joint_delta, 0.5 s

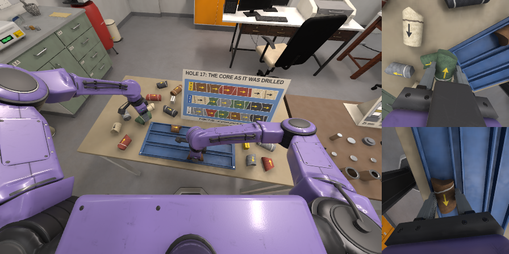R joints 70 28 80 115 -86 -96 -141, 340 -25 35, 0 0 -100, 99 -14 0, 45. L joints 117 29 26 85 -37 -57 -6, 557 274 86, 0 0 -100, -76 -65 0, 46. Torso joints 845. Base. Head 0 59. Camera 119 0 695, 51 0 -86, 0 -100 0

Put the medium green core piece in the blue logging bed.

R500499499500500500500513 L502500500502500499501488 B500500500
